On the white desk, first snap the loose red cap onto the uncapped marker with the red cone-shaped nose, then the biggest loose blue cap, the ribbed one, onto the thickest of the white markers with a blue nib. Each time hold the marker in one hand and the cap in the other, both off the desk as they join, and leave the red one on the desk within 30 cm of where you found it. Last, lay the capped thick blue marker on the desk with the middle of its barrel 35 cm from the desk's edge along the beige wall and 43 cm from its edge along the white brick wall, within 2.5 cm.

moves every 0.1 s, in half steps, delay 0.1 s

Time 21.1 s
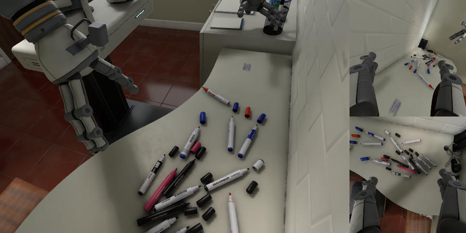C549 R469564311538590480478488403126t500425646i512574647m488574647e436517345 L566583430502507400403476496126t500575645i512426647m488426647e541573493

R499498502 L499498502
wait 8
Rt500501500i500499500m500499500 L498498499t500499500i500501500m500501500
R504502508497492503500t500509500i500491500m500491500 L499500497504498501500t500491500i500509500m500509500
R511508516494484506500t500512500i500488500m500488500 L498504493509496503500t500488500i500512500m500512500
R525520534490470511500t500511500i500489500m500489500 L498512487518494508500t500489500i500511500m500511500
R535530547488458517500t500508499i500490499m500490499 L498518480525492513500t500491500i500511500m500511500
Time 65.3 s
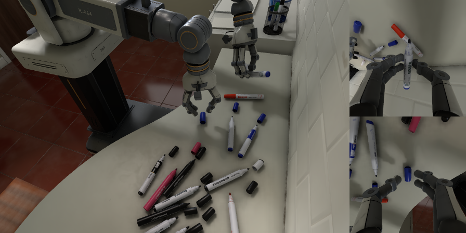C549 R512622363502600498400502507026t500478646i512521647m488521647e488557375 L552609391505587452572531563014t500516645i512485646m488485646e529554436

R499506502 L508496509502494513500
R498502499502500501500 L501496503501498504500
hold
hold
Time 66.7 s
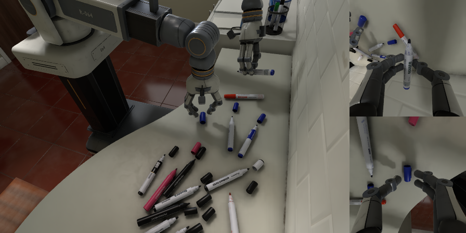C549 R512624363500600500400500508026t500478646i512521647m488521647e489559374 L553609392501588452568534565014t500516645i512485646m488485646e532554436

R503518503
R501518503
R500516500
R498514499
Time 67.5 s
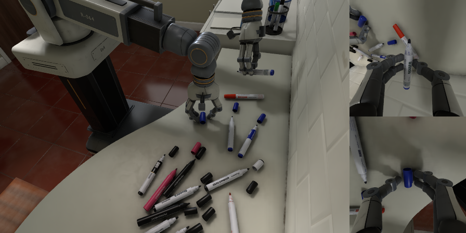C549 R512630363500600500401500510025t500478646i512521647m488521647e490564374 L553609392501588452568534565014t500516645i512485646m488485646e532554436

hold
Rt500504500i500496500m500496500
Rt500505500i500495500m500495500 Lt500490496i500508497
R497502501500502500500
R497502501t500505500i500495500m500495500
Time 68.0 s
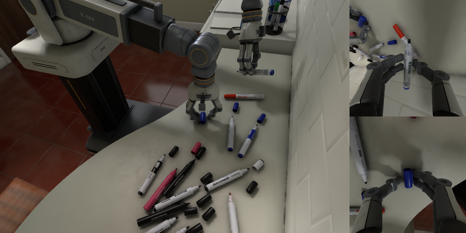C549 R512630363500600500401500510020t500481646i512518647m488518646e490564374 L553609392501588452568534565014t500516645i512485646m488485646e532554436

Rt500503500i500495500m500495500
Rt500501500i500499500m500499500
Rt500505498i500497499m500497499
Rt500509496i500495497m500495497
Rt500512495i500492497m500493497
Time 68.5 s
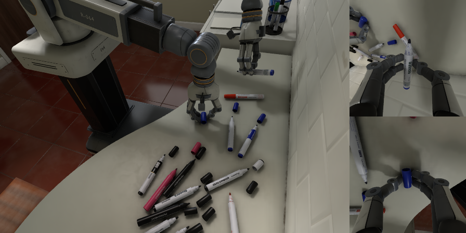C549 R512630363500600500401500511016t500482645i512516647m488516646e490564374 L553609392501588452568534565014t500516645i512485646m488485646e532554436

hold
Rm500492498
hold
hold
R497494501t500519492i500486495m500486495 L496498494497494503500t500481492i500515494m500515494
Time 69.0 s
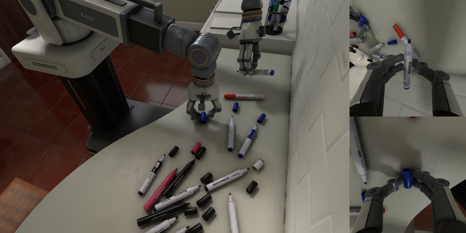C549 R512631363500600500401500511015t500483645i512515646m488516646e490564374 L553609392501588452568534565014t500516645i512485646m488485646e532554436

R499486502500498500500t500529484i500477489m500477489 L494500487493486508500t500471484i500524489m500523489
R501470504503492497500t500533481i500473487m500473487 L489502477489474515500t500467480i500527486m500527486
R503458509506482494500t500532480i500473486 L486504472485468518500t500467480
R505456523508468488500t500532481m500473487 L489502475486472516500
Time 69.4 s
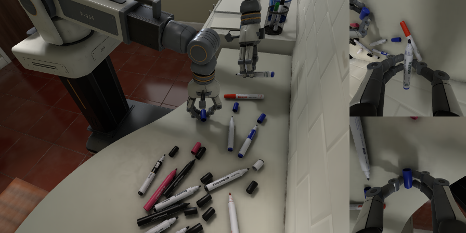C549 R513624364503600503400503502013t500485644i512515646m488516646e489560374 L551610387501584445550547573012t500515645i512486646m488486646e531556435

R511460537512454483500 L492502485490480511500i500527486
R516468547513446479500 L496500494496490507500
R520476553512444477500
R521484556511442474500 L500496500
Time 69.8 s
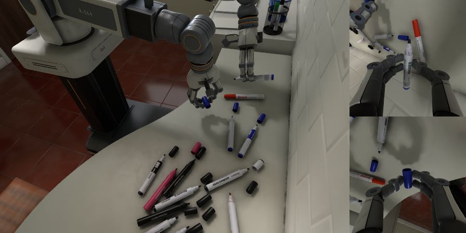C549 R517619375515598515408519465013t500485644i512515646m488516646e486556377 L550611385501582443543551574012t500515645i512486646m488486646e530558435

R523488556509442472500
R527490553506444468500
R530490550504446468500
R532490544503446465500
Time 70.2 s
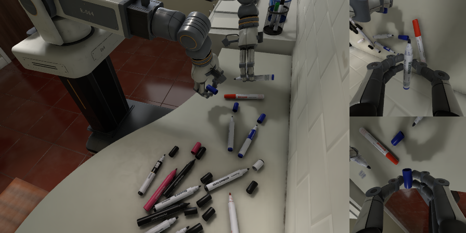C549 R523617386527592528436539434013t500485644i512515646m488516646e484557380 L551611385501582443543551574012t500515645i512486646m488486646e530558435

R534492537501448465500
R532494525501450465500
R527496515499454466500
R519498506499466472500
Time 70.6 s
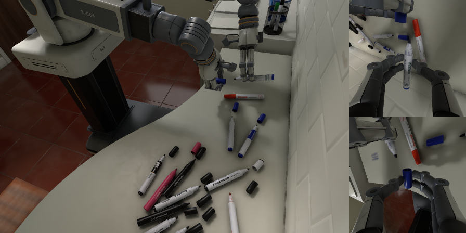C549 R530616391538584539473550418013t500485644i512515646m488516646e485560379 L551611385501582443543551574012t500515645i512486646m488486646e530558435

R511498504498478480500
R504498501
hold
R497498501501500498500
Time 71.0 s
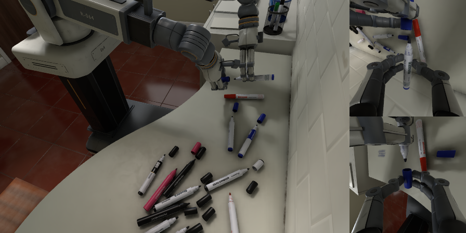C549 R531616391540582541482551416013t500485644i512515646m488516646e485561377 L551611385501582443543551574012t500515645i512486646m488486646e530558435

hold
R498498499500500500500
R500496500
R506496502501500504500
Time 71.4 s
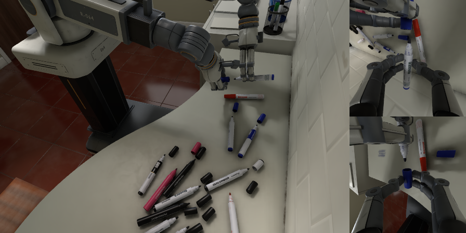C549 R531616391540582541482551416013t500485644i512515646m488516646e484561377 L551611385501582443543551574012t500515645i512486646m488486646e530558435

R511498506504502508500
R514498503504502508500
R515496499503502505500t500531482i500472486m500472486
R518494496501500504500
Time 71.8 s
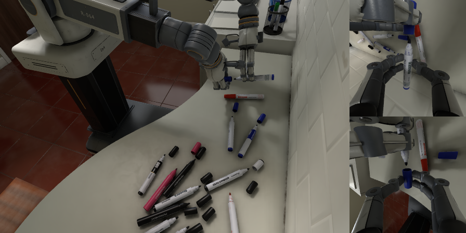C549 R534616391537583543479552417013t500485644i512515646m488516646e489561376 L551611385501582443543551574012t500515645i512486646m488486646e530558435

R519492494
R519492494
R516492495501500498500
R512494496
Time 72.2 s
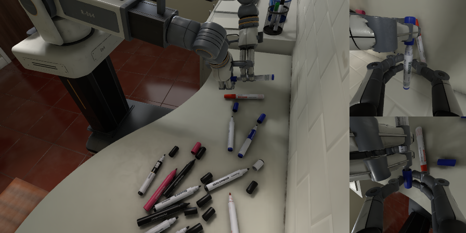C549 R538615390536583543478552417013t500485644i512515646m488516646e494560375 L551611385501582443543551574012t500515645i512486646m488486646e530558435

R508496496
R503496497
hold
R500494500
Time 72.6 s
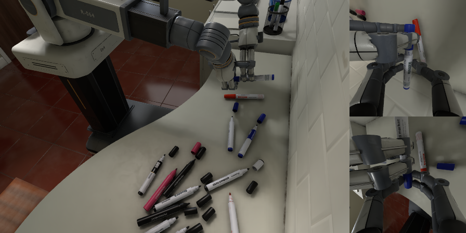C549 R539615389536583543479552418013t500485644i512515646m488516646e495560374 L551611385501582443543551574012t500515645i512486646m488486646e530558435

R501494503
R503496503
R503500503
R500502500
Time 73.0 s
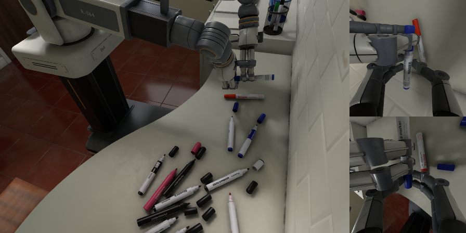C549 R540614389536583543479552418013t500485644i512515646m488516646e495560374 L551611385501582443543551574012t500515645i512486646m488486646e530558435

R497500497
R497496497
R497492497
R499492502
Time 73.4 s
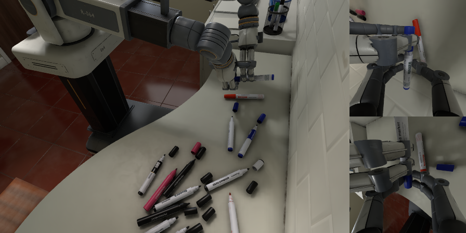C549 R540614389536583543479552418013t500485644i512515646m488516646e495560373 L551611385501582443543551574012t500515645i512486646m488486646e530558435

R500494506
R501498504
R502502501
R503500499
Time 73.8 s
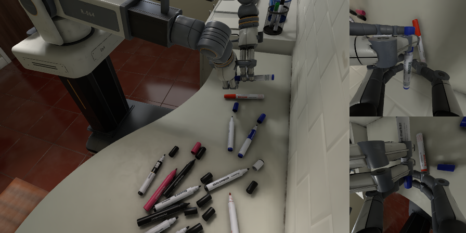C549 R540615389536583543479552418013t500485644i512515646m488516646e496560374 L551611385501582443543551574012t500515645i512486646m488486646e530558435

R501496498
hold
hold
hold
R504496499
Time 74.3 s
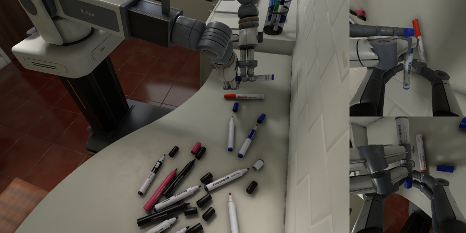C549 R540614389536583543479552418013t500485644i512515646m488516646e496560373 L551611385501582443543551574012t500515645i512486646m488486646e530558435

R509494497
R512494496
R513494494t500530483m500472485
R515492492 L495498503
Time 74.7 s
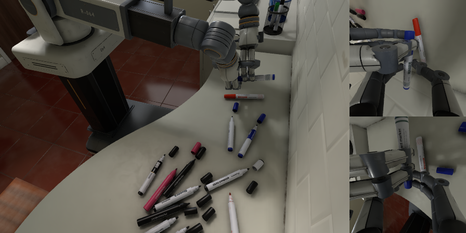C549 R542614388536583544479552418013t500485644i512515646m488516646e498559373 L551610385502582443543551574012t500515645i512486646m488486646e530558435

R517492493
R517492493
R515492492t500532480i500474487m500473487 Lt500467480i500526487
hold
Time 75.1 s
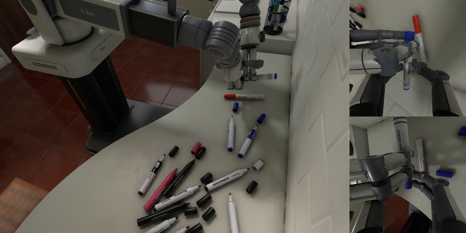C549 R544614388535583544479552418013t500485644i512515646m488516646e500559372 L552610385503582443543551574012t500515645i512486646m488486646e531558435

hold
hold
R513492494t500534478i500471485m500471485
R515492492t500535478
R518492491
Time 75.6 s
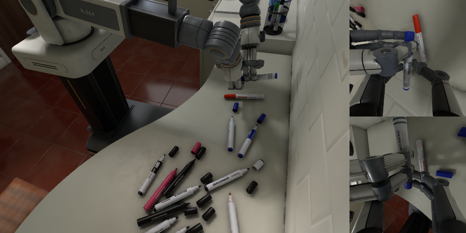C549 R544613388535583544479553418013t500485644i512515646m488516646e500559372 L552610385503582442543551574012t500515645i512486646m488486646e531558435

R518492491t500535477m500470485
hold
hold
hold
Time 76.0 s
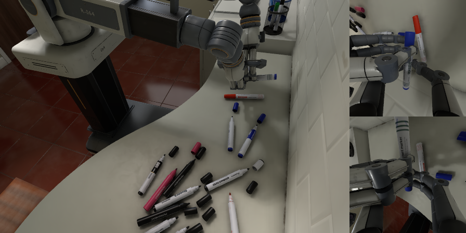C549 R545613387536583544479552417012t500485644i512514646m488516646e501559371 L552610385502582443543551574012t500515645i512486646m488486646e531558434

R503496497
R496498499
R491498501
R491500503
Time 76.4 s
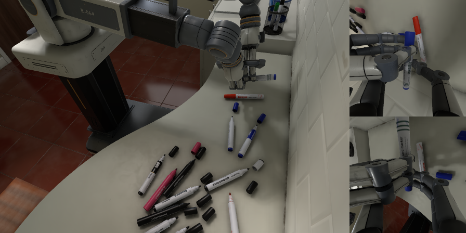C549 R544613387536583543479552417012t500485644i512514646m488516646e499559372 L551610385501582443543551574012t500515645i512486646m488486646e530558435

R491500503
R491500503
hold
hold
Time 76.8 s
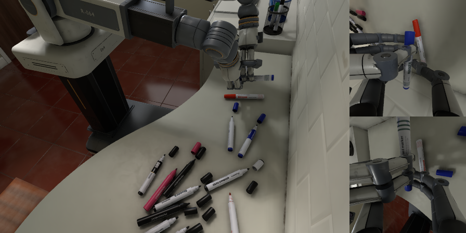C549 R543614388536583543479552417012t500485644i512515646m488516646e498559373 L550611385501582443543551574012t500515645i512486646m488486646e530558435

hold
R500498500t500531482i500475488m500474488 Lt500482492i500514495m500514495
R503496499t500526487i500479491m500479491 Lt500499500i500501500m500501500
Rt500521490i500483493m500483493 Lt500501500i500499500m500499500
Rt500518492i500485494m500485494 Lt500503500i500498500m500498500
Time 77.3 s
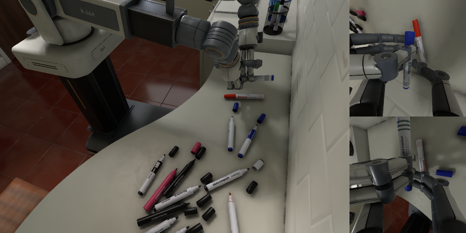C549 R543613388536583543479552417013t500485644i512515646m488516646e499559372 L551611385501582443543551574014t500516645i512485647m488485647e530558435

Rt500516493i500486495m500487495 L498492506t500503499i500497499m500497499
R498498499t500515494i500487495m500488496 L497484509t500508500i500492500m500492500
R489498494499502502500t500514494i500488495m500489496 L498472518t500508500i500489500m500491500
R475498485498504506500m500490496 L497460528i500489500
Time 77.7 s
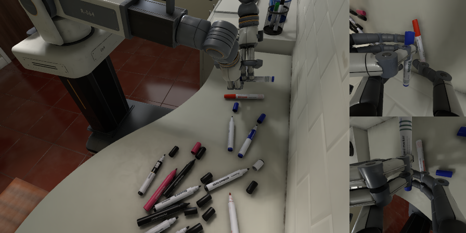C549 R543613387536583543479552418014t500484645i512515647m488516646e498559372 L551609386501582443543551574025t500522645i512480646m488480646e530556436

R453498470497506509500t500512495i500490496m500491497 L496438543i500493500
R431500454496510511500 L497420554i500499500
R411500443494512513500 L496416556t500501500
R401502437493512515500 L496426549i500502500
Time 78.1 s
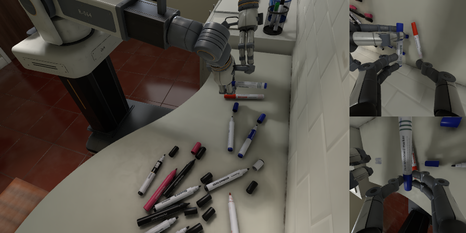C549 R529614378532587538469548418014t500484645i512516647m488516646e488558368 L550593397502582443543551574036t500526645i512473646m488474647e528544445

R398502434493512515500 L498456531
R398502432493512515500 L498484512
R396502432493512515500
R396502432491512514500
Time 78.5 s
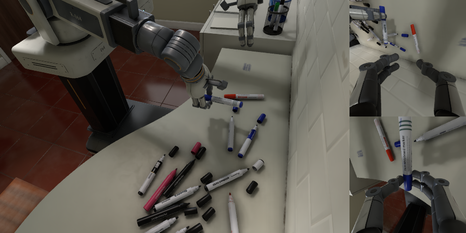C549 R511615365527591532459541419014t500484645i512516647m488516646e473556360 L550588401501582443543551574036t500527645i512474646m488474647e528539449

R396502432491512514500
R398502432491512514500
R398502432491512514500
R398502432491512514500
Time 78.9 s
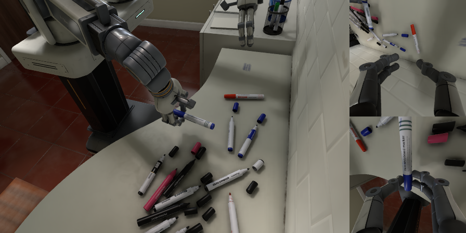C549 R486616349521595524447531421014t500484645i512516647m488516646e458555353 L550588401501582443543551574036t500527645i512474646m488474647e528539449

R398502434491514514500
R398502432489514513500
R398502432489514513500
R398502432490512511500
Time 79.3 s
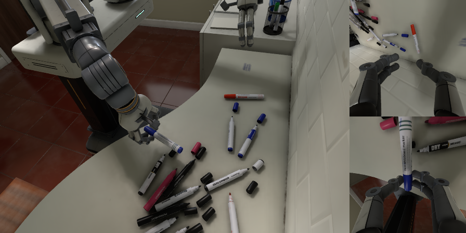C549 R465617334514598516436521426014t500484645i512516647m488516646e444554346 L550588401501582443543551574036t500527645i512474646m488474647e528540449

R398502432490512511500
R398504432490514511500
R406514439490514511500
R420526448490514511500
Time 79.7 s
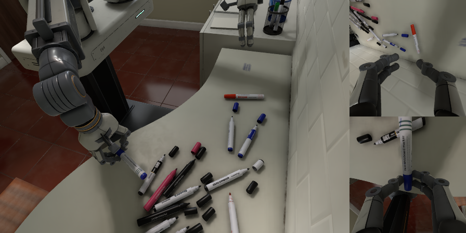C549 R444619320508599509428512431014t500484645i512516647m488516646e431555338 L550588401501582443543551574036t500527645i512474646m488474647e528540449

R446538465490512511500
R470546482490512511500
R489538494491510508500
R498524499494506504500
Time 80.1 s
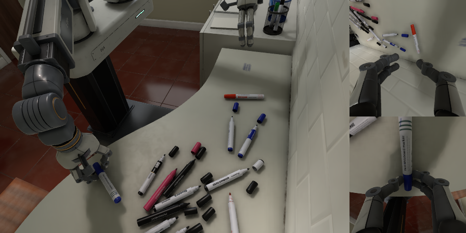C549 R436628314501600502422502437014t500484645i512516647m488516646e428562337 L550588401501582443543551574036t500527645i512474646m488474647e528540449

R499514502
R499510502497500501500
R501506503
R501504503
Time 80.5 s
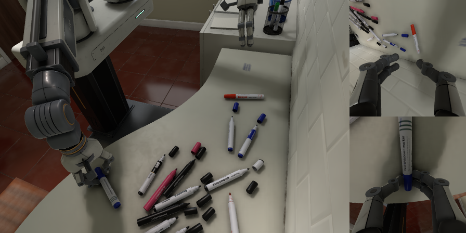C549 R436630314500600500421500438014t500484645i512516646m488516646e428564338 L550588401501582443543551574036t500527645i512474646m488474647e528539449

hold
Rt500509497i500492497m500494498
Rt500503499i500497499m500498499
Rt500499500i500501500m500501500
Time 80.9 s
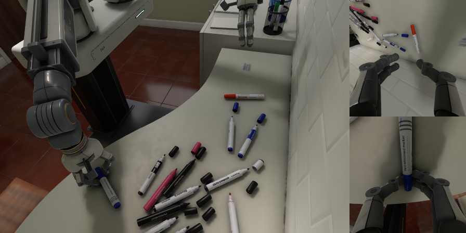C549 R436630315500600500421500438015t500484645i512516646m488517646e428564338 L550588401501582443543551574036t500527645i512474646m488474647e528540449

Rt500498500i500502500m500502500
R500504500t500496500i500504500m500503500
Rm500504500
Ri500504501m500504501
Rt500496501i500504501m500504501
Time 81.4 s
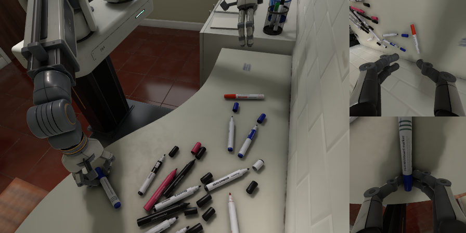C549 R436631314500600500422500438019t500482644i512518645m488518645e428564338 L550588401501582443543551574036t500527645i512474646m488474647e528540449

Ri500504501m500504501
Rt500496501i500505501m500505501
Rt500496501i500505502m500505502
Rt500496501i500505502
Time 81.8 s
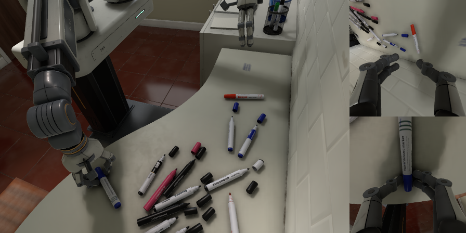C549 R436631314500600500421500438023t500480644i512519646m488520646e428564338 L550588401501582443543551574036t500527645i512474646m488474647e528540449

Rt500496501
Ri500505502m500505502
hold
Rt500498501 L500496500
Ri500505502 L503496499
Rt500499501m500505502
hold
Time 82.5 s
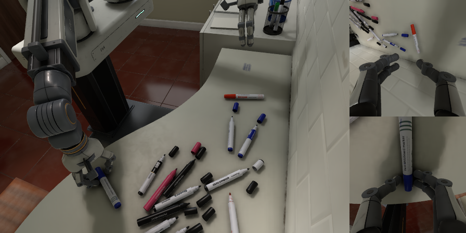C549 R436630315500600500422500438025t500478645i512520646m488520646e428564338 L550588401501582443543551574036t500527645i512474646m488474647e528539448

hold
R500490500t500500501
R500468500t500495500i500510501m500509501
R499430502496500499500t500488500i500514500m500513500
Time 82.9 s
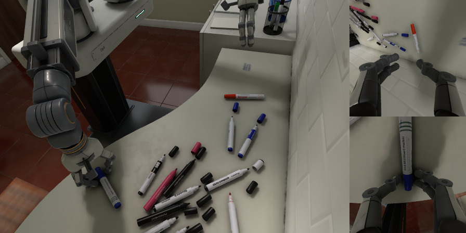C549 R436626314500600500421500438033t500476646i512526648m488526648e428562338 L550588401501582443543551574036t500527645i512474646m488474647e528539448

R496400499492500497500i500509499m500509499
R489384484487500496500t500492500m500505499
R481388462480502496500
R475422443476502496500 L497498501
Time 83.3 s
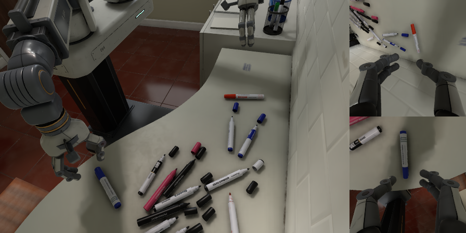C549 R434606310503600491421496439050t500466646i512533647m488533647e426545340 L550588401501582443543551574036t500527645i512474646m488474647e528539448

R471462435476500496500
R476486446482500496500
R484494465488500498500
hold
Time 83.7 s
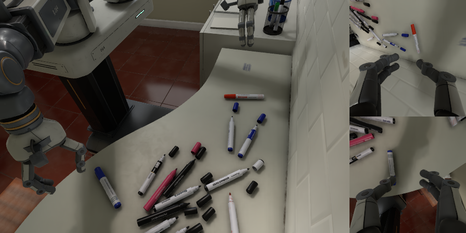C549 R429601298505597477421490440050t500466646i512533647m488533647e421542337 L550588401501582443543551574036t500527645i512474646m488474647e528539448

R497498497496500499500
hold
R499498502
hold
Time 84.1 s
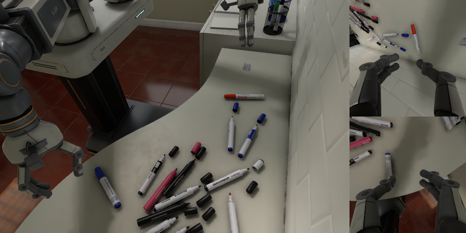C549 R429601298505597476421490440050t500466646i512533647m488533647e421543337 L550588401501582443543551574036t500527645i512474646m488474647e528539448

hold
R501498503
hold
hold
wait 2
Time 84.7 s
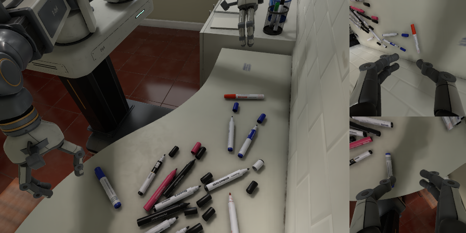C549 R429601298505597476421490440050t500466646i512533647m488533647e421543337 L550588401501582443543551574036t500527645i512474646m488474647e528539448

hold
hold
hold
hold
